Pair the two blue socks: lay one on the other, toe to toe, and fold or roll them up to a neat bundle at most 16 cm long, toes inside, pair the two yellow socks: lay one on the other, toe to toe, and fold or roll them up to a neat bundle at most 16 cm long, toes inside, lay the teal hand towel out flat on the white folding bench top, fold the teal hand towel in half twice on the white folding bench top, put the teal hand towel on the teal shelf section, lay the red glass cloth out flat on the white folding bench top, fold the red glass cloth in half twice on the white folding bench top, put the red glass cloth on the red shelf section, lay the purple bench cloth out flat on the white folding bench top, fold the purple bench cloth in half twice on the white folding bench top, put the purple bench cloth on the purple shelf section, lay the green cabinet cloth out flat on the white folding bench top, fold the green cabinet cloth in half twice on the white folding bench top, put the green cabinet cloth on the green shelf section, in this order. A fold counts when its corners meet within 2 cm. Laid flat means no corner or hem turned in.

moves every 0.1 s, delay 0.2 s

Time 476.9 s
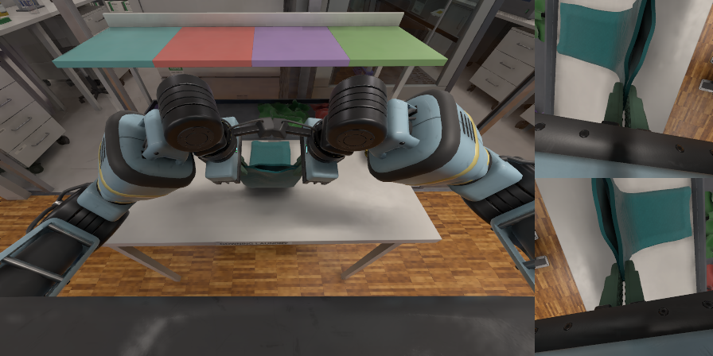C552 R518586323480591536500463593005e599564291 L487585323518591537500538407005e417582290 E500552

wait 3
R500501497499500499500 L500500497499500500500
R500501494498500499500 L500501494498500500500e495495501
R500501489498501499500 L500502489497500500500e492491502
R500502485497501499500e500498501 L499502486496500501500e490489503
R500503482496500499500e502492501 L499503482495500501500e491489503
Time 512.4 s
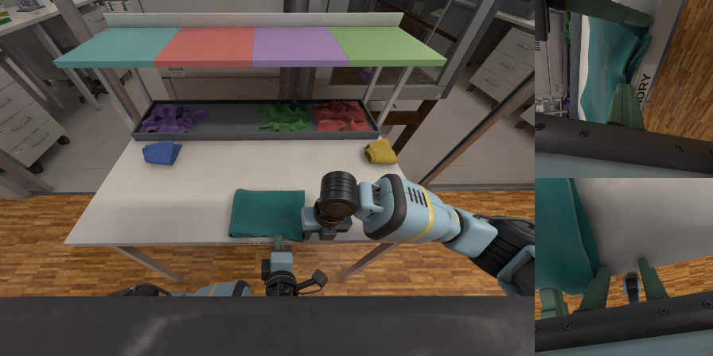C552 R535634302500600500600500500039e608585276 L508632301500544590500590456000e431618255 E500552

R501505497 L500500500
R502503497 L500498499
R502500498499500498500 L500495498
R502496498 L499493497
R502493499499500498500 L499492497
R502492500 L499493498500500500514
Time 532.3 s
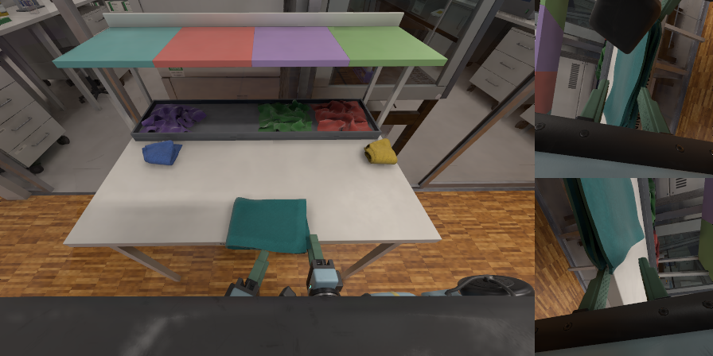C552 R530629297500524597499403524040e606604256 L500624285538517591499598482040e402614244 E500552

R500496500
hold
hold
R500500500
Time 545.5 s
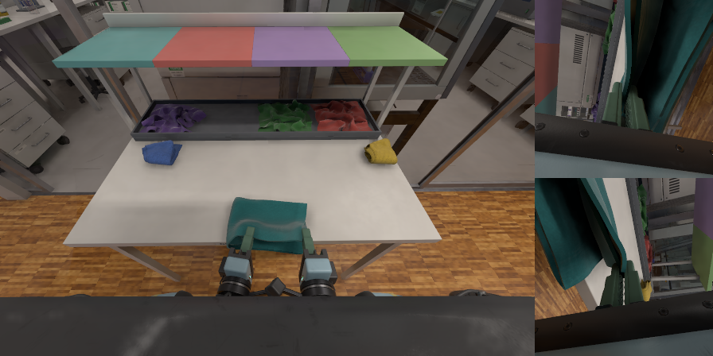C552 R524617299500524597500403524004e601610250 L490621301517517597500598482007e403613249 E500552

L499499500
R499499501 L498498501
R497498502500501500500 L497496503
R497497503 L497494504
R496497504 L496493504e496495506
R496497505 L495493504
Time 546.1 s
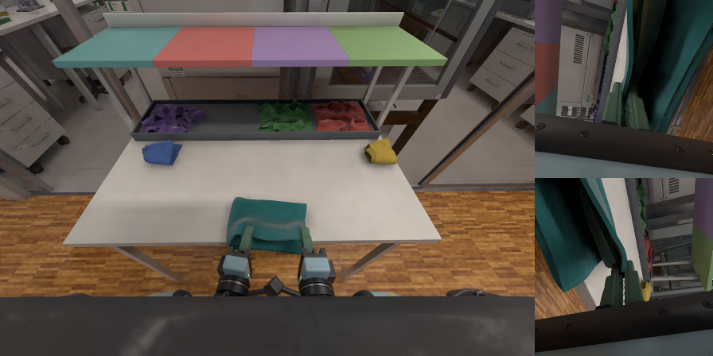C552 R523617299501524597500403524004e600610251 L489620302517517597500598482007e402612249 E500552

R495496505 L495492504
R495496504 L495492505
R496497503 L496493505
R497498503 L496494504
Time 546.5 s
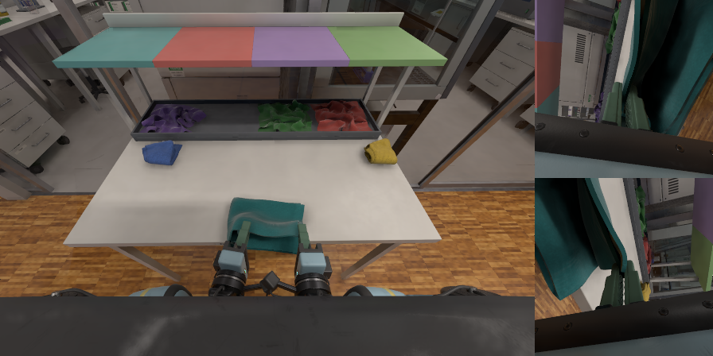C552 R521615301501524597500403524004e598610252 L487617304517517597500598482007e400611251 E500552

R497498503 L497495502
L498497501
hold
hold
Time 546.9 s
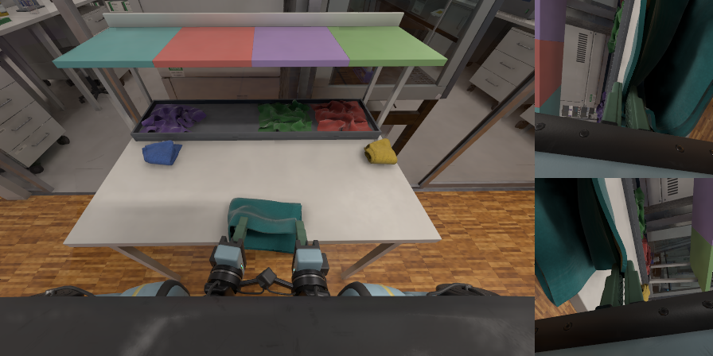C552 R520614302501524597500403524004e596611253 L486615305517517597500598482007e399609252 E500552

hold
R500501500501500500500 L500501500
R499503499 L500503499
R499506499 L500505498
R498507498 L499507498
R498508498500499500500 L499509498
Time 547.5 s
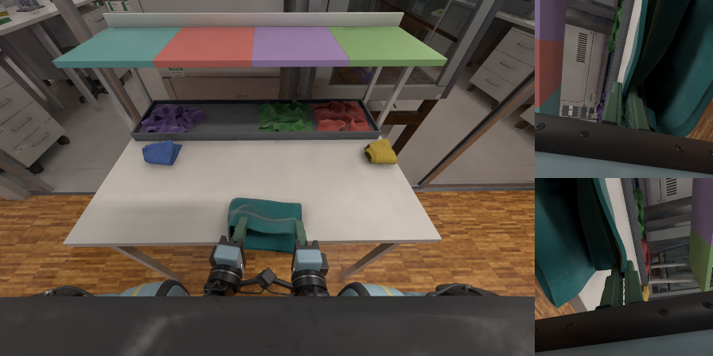C552 R520615302501524597500403524004e596611253 L486615305517517597500598482007e399609252 E500552

R499509497 L499510498
R500509497 L499509497
R499509497 L500508497
R500508497e500500500 L500508497
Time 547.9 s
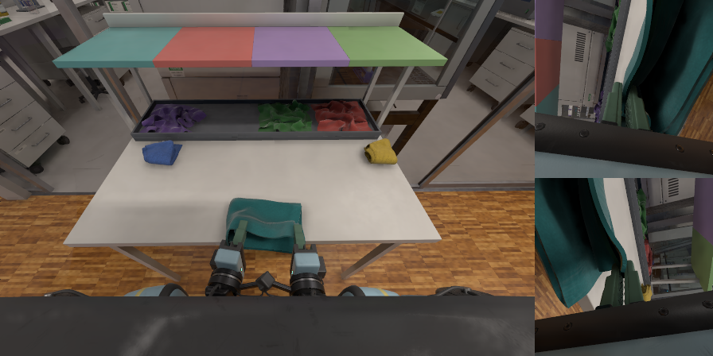C552 R519618301500524597500403524004e596612252 L485619305517517597500598482007e398610250 E500552

R501507497 L501507497
R502507497 L502506496
R503507496 L503506495
R504506496 L504506495
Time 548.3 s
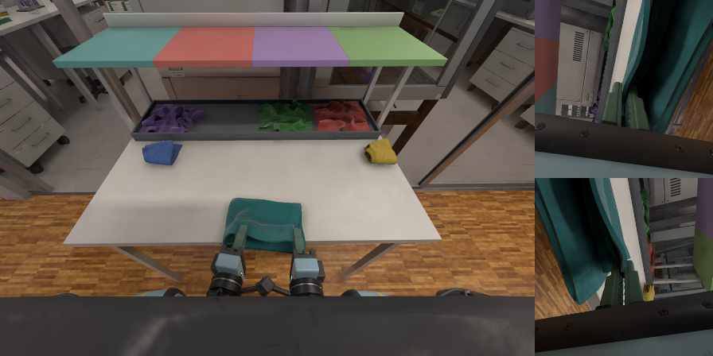C552 R519622300500524597500403524004e597612251 L485622303517517597500598482007e398611249 E500552

R505506496 L504506496
R505506496 L504506496e503501501
R505506496 L504505496e503501502
R504505497 L504504497
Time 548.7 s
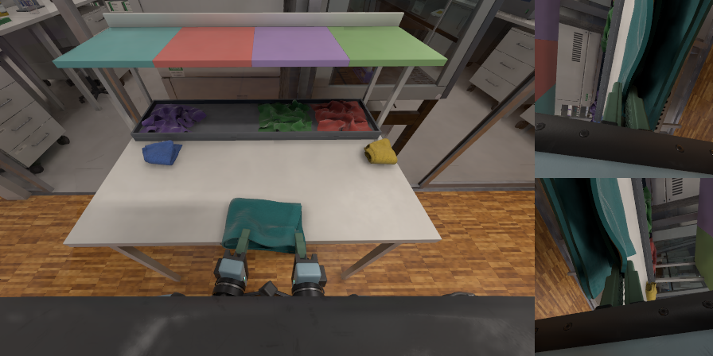C552 R521625298500524597500403524004e598612249 L487625301517517597500598483007e400612247 E500552

R504505498 L505504497
R505504498 L505503497
R505504498 L505503497
R504503498 L504503498
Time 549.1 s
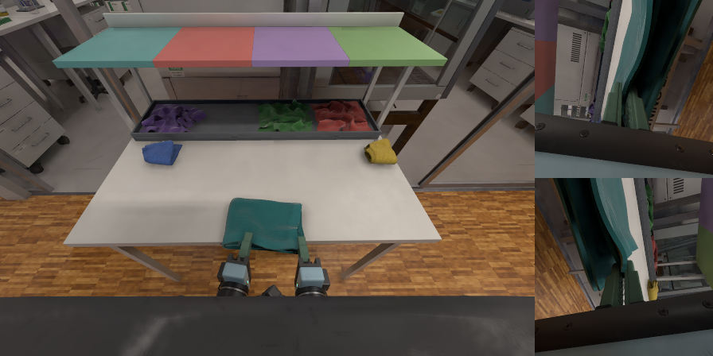C552 R523627297500524597500403524004e600612248 L489627300517517597500598483007e402613247 E500552

L503502499
R501500500 L501501499
R501500500
hold
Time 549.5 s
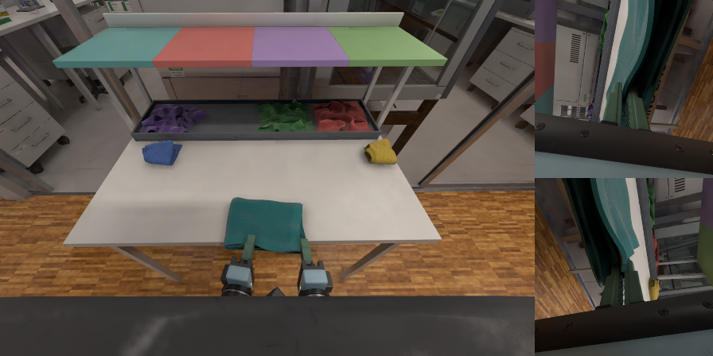C552 R524628296500524597500403524004e602611247 L491628299517517597500598482007e404614247 E500552

hold
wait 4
L500499501500501500505
L500497501500501500510
R499501500 L500496501
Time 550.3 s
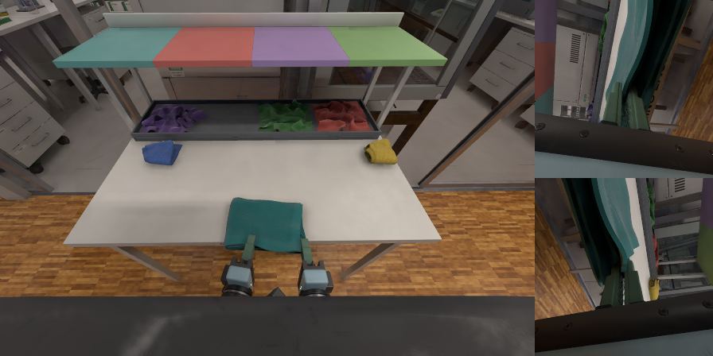C552 R525628296500524597500403524004e602611247 L491628299517517597500598482007e404614247 E500552

L499496500500500500509
L499496500
L499497500
L500498499
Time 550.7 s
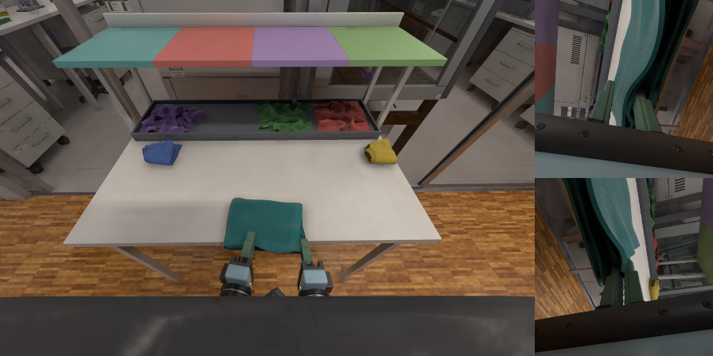C552 R524628296500524597500403524004e602611247 L490626299518517597500598483026e403613247 E500552

R500501501 L500500496500500500504
L500501493
L500501491
R501500500 L500501490
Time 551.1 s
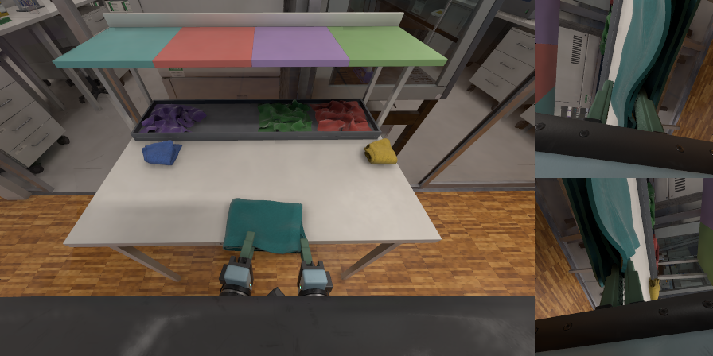C552 R524629296500524597500403524004e602611247 L490626298518517597500598483030e403613247 E500552

L499501489500500500505
R501501500 L499501489
R501501500 L499501489
L499502488e500502496
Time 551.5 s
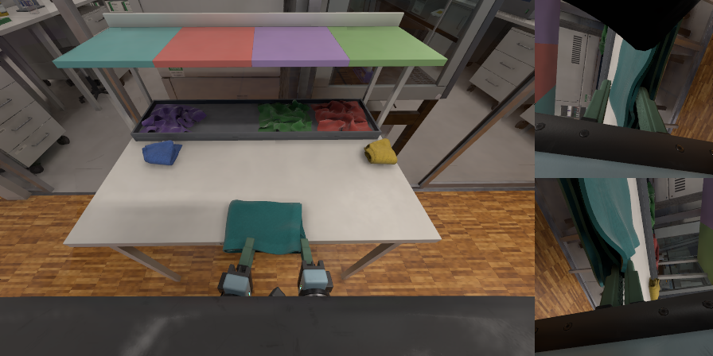C552 R525629296500524597500403524004e602611247 L490626293518517597500598483035e403614244 E500552

R502501500 L499502488500500500505e500501496
L498501491e500501496
R501501500 L499501493
R500501499499500500500
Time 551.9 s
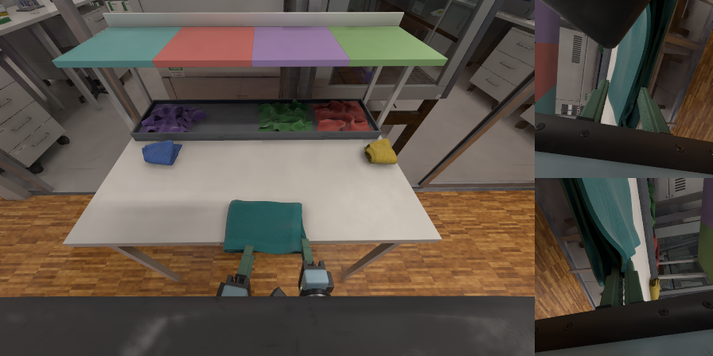C552 R525629297500523597500403523004e602611246 L490626288518517597500598483040e402615242 E500552

L500500499
hold
hold
R501499501500500500514
R501497501500500500512
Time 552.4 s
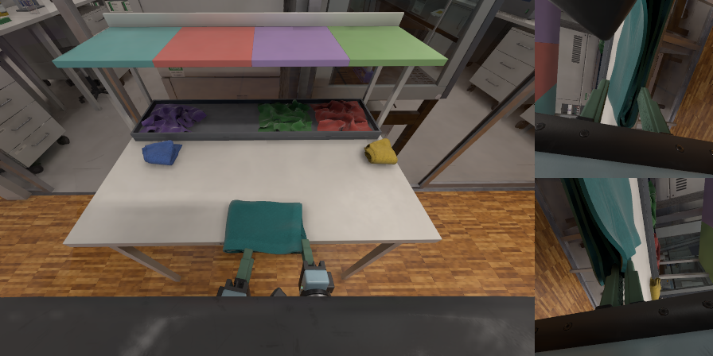C552 R525629296500524597500403524004e603611246 L489627287518517597500598483040e402615241 E500552

R501496501
R501495501500500500508
R501496501
R501497500
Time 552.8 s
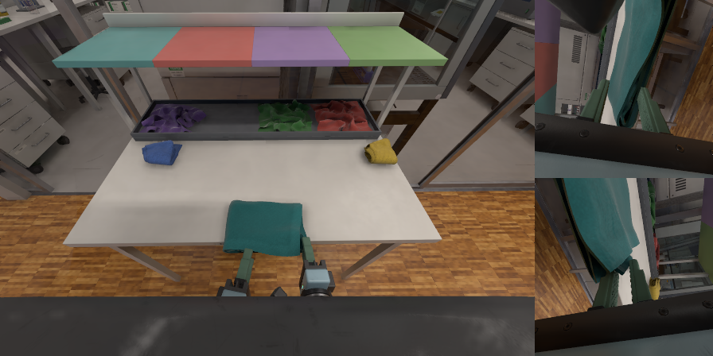C552 R526628296500524597500403524016e603610246 L489627287518517597500598483040e402615241 E500552

R502498500
R503499499500500500504
R505500498
R506501497e505497501
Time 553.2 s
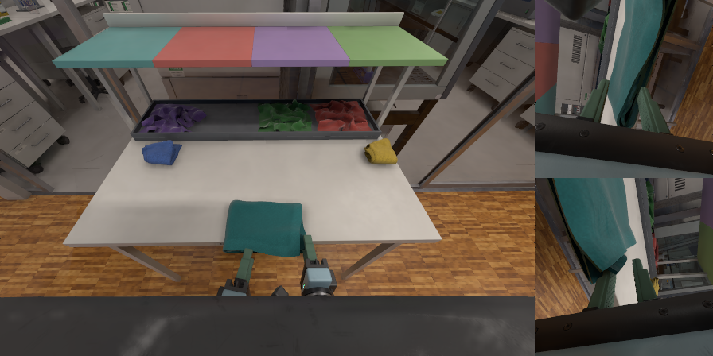C552 R526627297500524597500403524024e604610246 L489627287518517597500598483040e402615241 E500552

R507501497e505496501
R507500498500501500503
R508500496
R509501495
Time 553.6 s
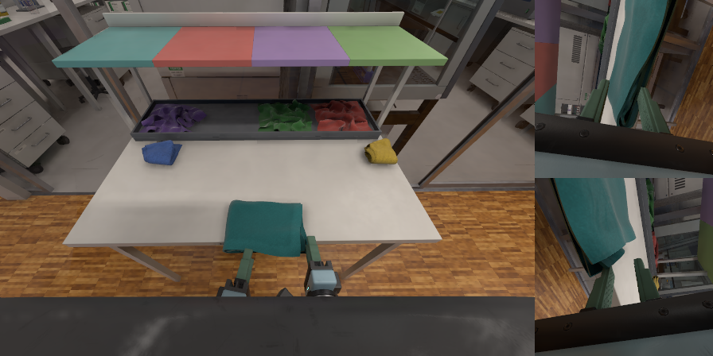C552 R529627296500524597500403524028e606609246 L489626287518517597500598483040e402615241 E500552

R509501494
R509501494500500500504
R508502495
R506502496
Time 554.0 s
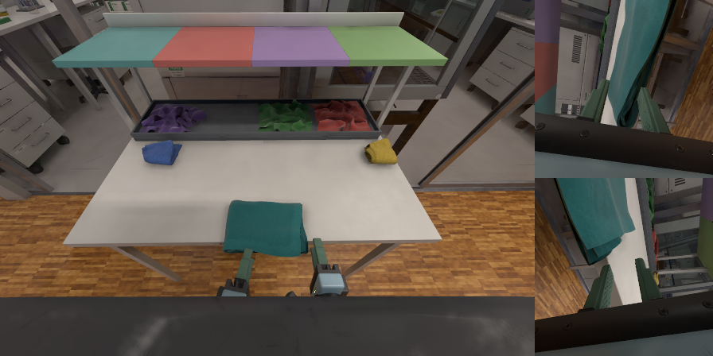C552 R532627294501524597500403524031e609607244 L489627287518517597500598483040e402615241 E500552

hold
hold
hold
R499501497500500500503
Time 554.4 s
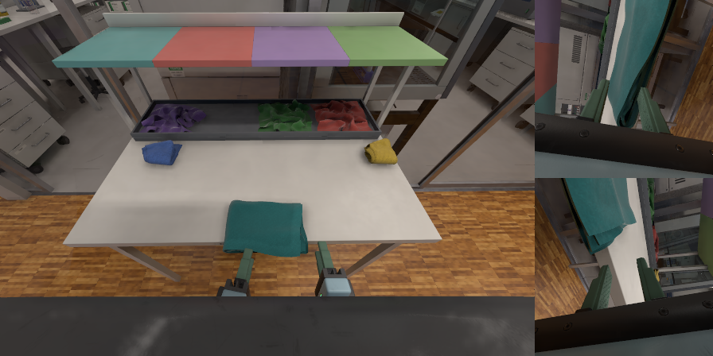C552 R535628292501524597500403524035e611606243 L489627287518517597500598483040e402615241 E500552

R498503494498499500506
R497505491497499499500
R496506489496500499504
R494507490496500500500
R492507493497500500503
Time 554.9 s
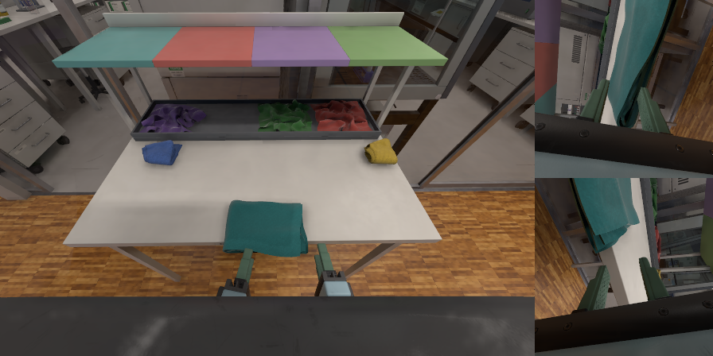C552 R534629290500527596500404527041e611607242 L489627287518517597500598483040e402615241 E500552

R489506497
R487505500500500500503e487507504
R484504502e484507506
R482503503500500500504
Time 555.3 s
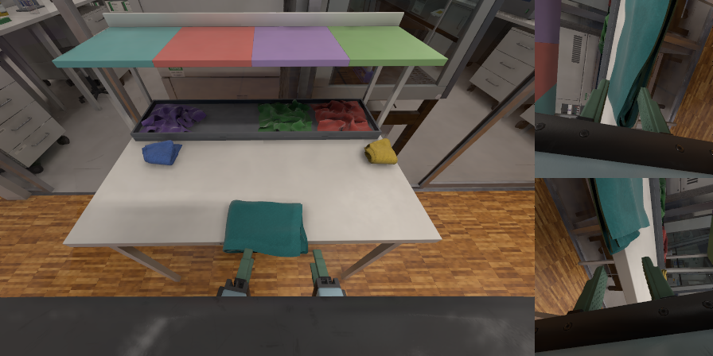C552 R531632287500531595499405531048e608610240 L489627287518517597500598483040e402615241 E500552

R483503503
R486502503
R490501503
R494500504
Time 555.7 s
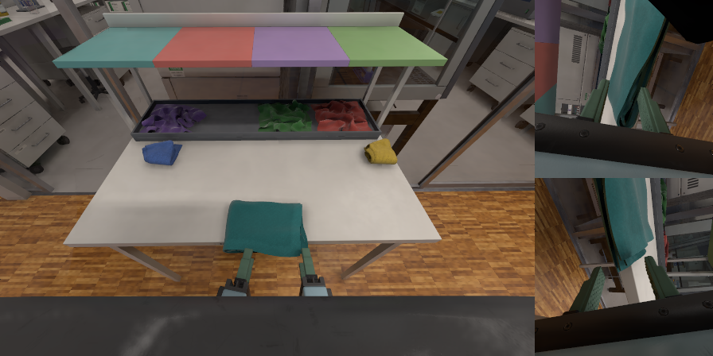C552 R524633288500530595499405530055e601613242 L489627287518517597500598483040e402615241 E500552

R496498505
R497498505
R497498504
R498499503
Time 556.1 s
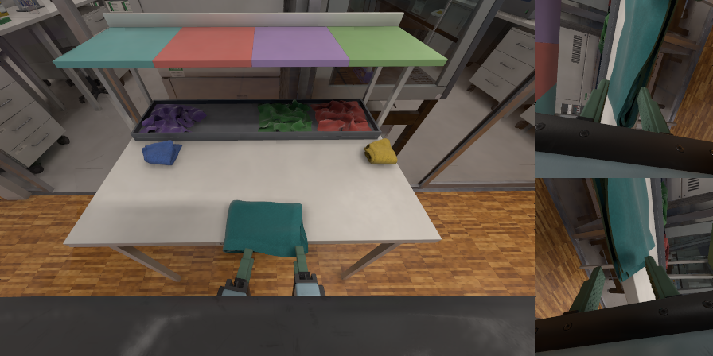C552 R520633289500530595499405530055e597614243 L489627287518517597500598483040e402615241 E500552

hold
hold
hold
R500498500500500500497
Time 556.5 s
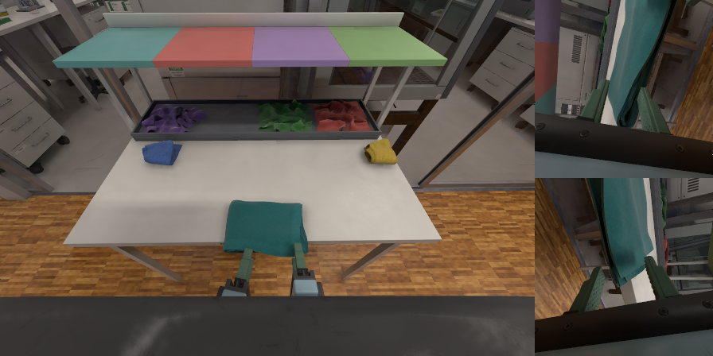C552 R520633291500530595499405530055e597615244 L489627287518517597500598483040e402615241 E500552

R501496501499500501495
R501495502
R501495502500500500496
R500495501
R500495500500500500497
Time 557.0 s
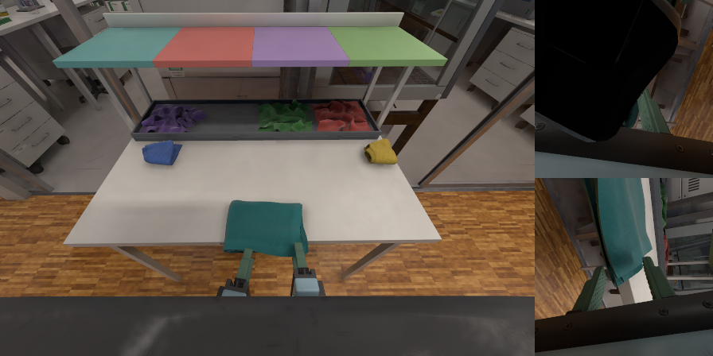C552 R520631291500531595500405531050e597614244 L489627287518517597500598483040e402615241 E500552

R500495499
R500495499500500500497
R500496499
R500496499500500500494e499499504
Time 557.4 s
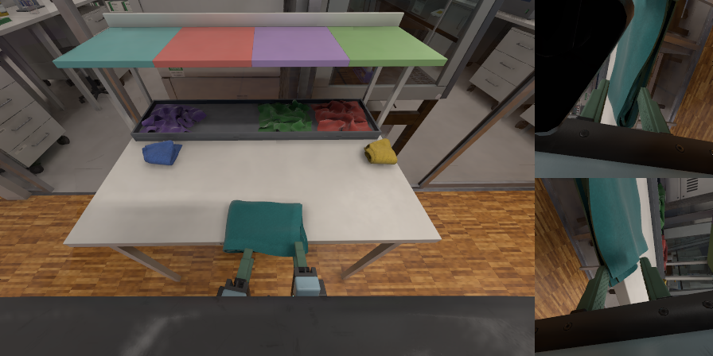C552 R520629291500531595500405531043e597614245 L489627287518517597500598483040e402615241 E500552

R500496499
R500497500500500500494
R500497500
R500496499500500500494
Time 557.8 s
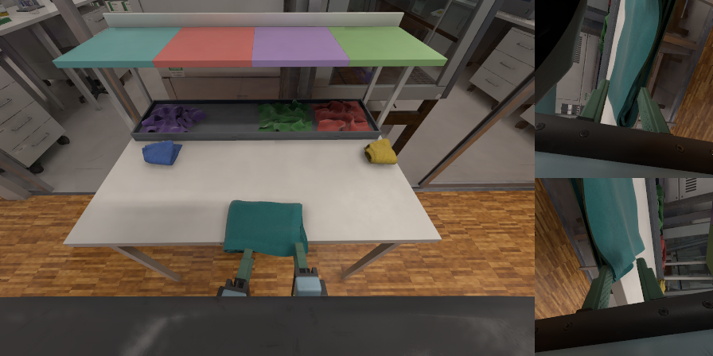C552 R520627291500531595500405531034e597614246 L489627287518517597500598483040e402615241 E500552

hold
R500498500
hold
hold
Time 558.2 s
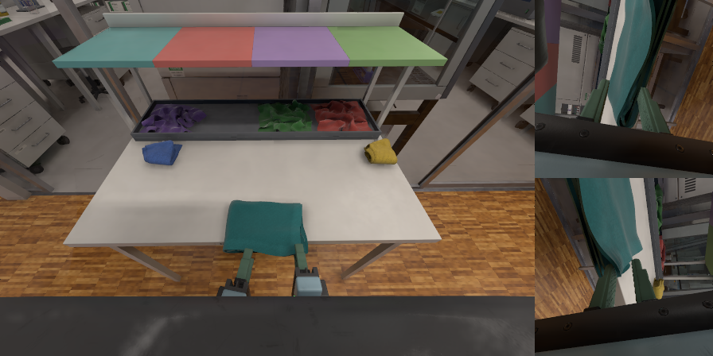C552 R520626290500531595500405531022e597614246 L489627287518517597500598483040e402615241 E500552

hold
R500501500500500500494
R499502499500500500489
R499502499
R500503499500500500497
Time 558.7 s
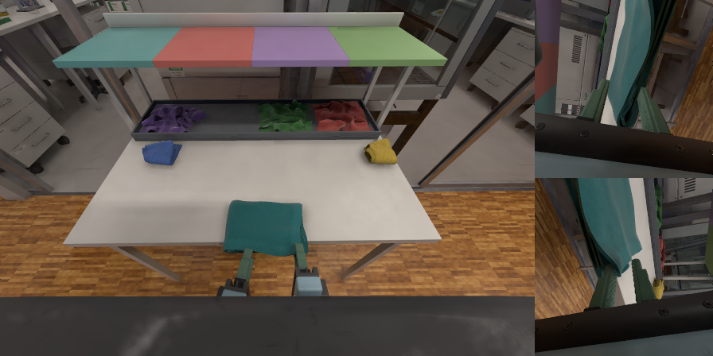C552 R520626291500531595500405531017e597614246 L489627287518517597500598483040e402615241 E500552

R500503499
R500503499501500500495
R500503499
hold
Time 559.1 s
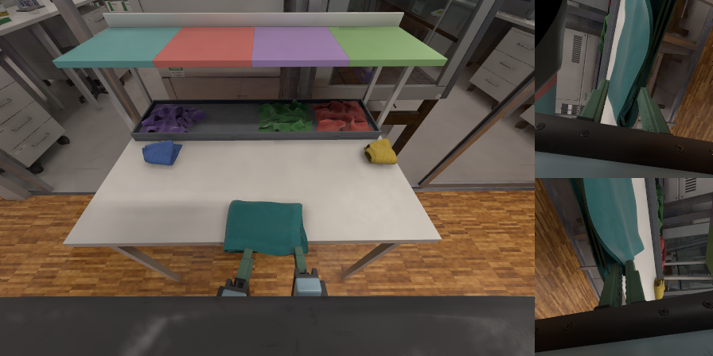C552 R520627290500531595500405531006e597614245 L489627287518517597500598483040e402615241 E500552

hold
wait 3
R501500500
R502501501
R503501501
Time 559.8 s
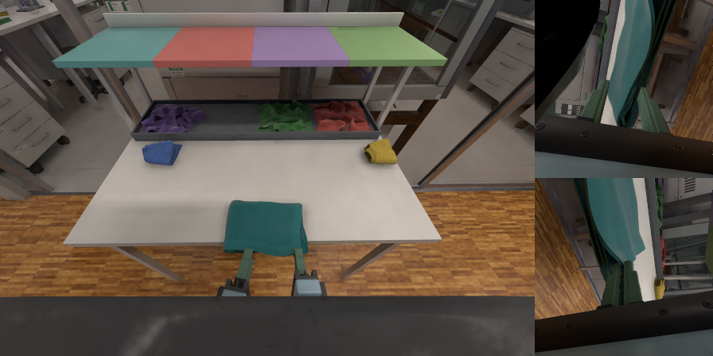C552 R520628290500531595500405531002e597614245 L489627287518517597500598483040e402615241 E500552

R505500501
R507500501
R507500501
R506500501
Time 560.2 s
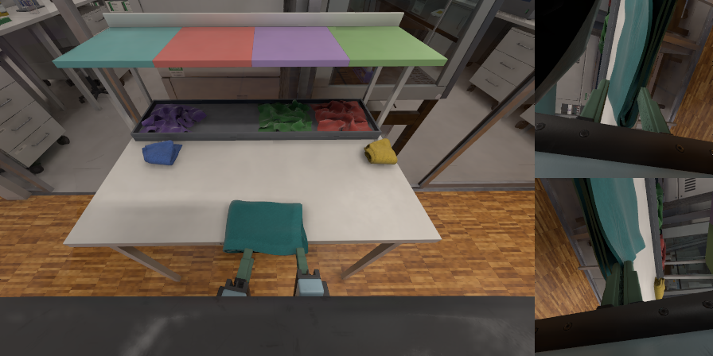C552 R522628290500531595500405531002e598614245 L489627287518517597500598483040e402615241 E500552

R506500501
R505500501
R503500501
hold
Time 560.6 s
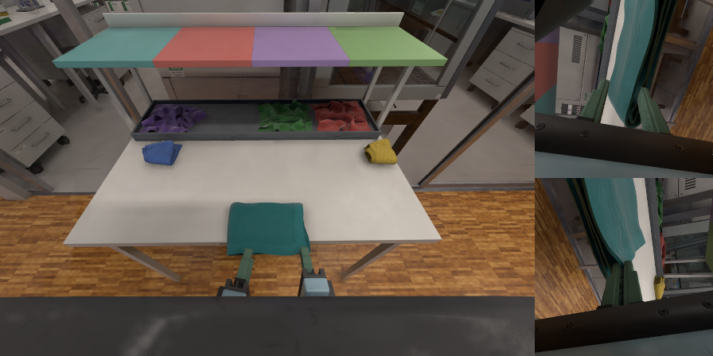C552 R524628291500531595500405531002e601612244 L489627287518517597500598483040e402615241 E500552

hold
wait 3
L500497500499499500503
L500493499498499500497
L500489499498499500500
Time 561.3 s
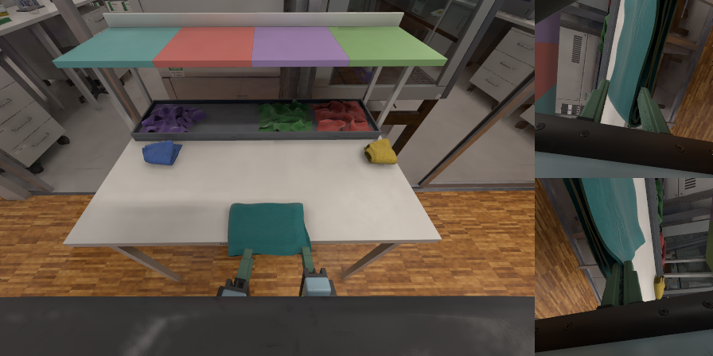C552 R525628291500531595500405531002e602612244 L489627287518517597500598483040e402615241 E500552

L500487499497498501497
L500488499496498501500
L500490500496498500500
L500493503496497501500
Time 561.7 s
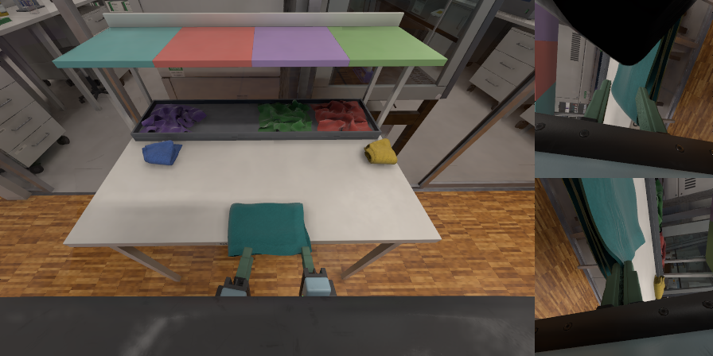C552 R525628291500531595500405531002e602612244 L489623287515521597499598479035e403616241 E500552

L500496508495497501500
L499497515495497501500e508500510
L499497520494496501496e508499514
L499498524494496501500
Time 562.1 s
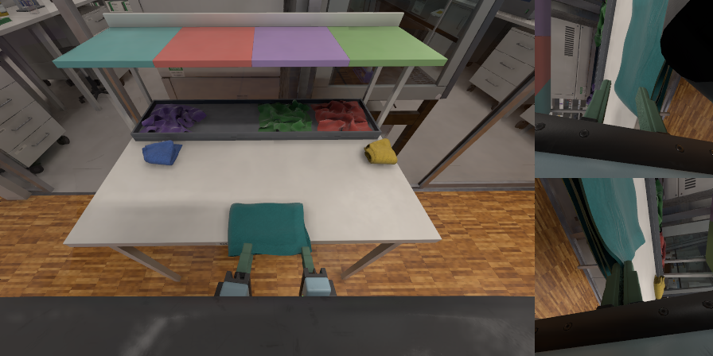C552 R525628291500531595500405531002e602612244 L489619288512527595499596472035e406617241 E500552

L500498525494496501500
L499499524494497501500
L499500522494497501500
L499503521494497501500
